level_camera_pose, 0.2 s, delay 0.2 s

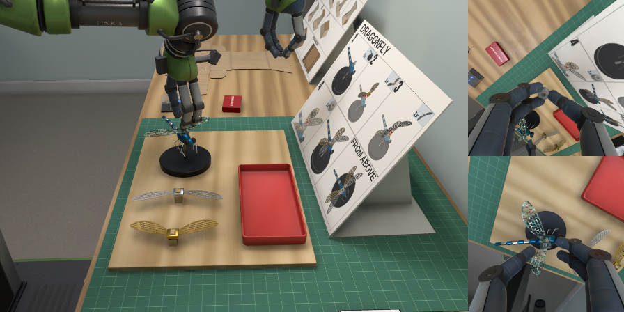R -106 417 793, -1 100 0, 53 0 -85, 32, tips 0 -25 146, 12 24 147, -12 24 147. L 107 333 944, 0 100 0, 75 0 -66, 5, tips 0 11 144, 12 -13 145, -12 -8 145. Base. Camera 544, 0 54 84, 100 0 0
R474604448499600500553500415032t500500500i500500500m500500500 L527583486500600500575500434005t500500500i500500500m500500500 B500500500

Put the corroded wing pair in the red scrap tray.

R474606448499600500553501415032 L527583486500600500575500434000t500484493i500517492m500510495
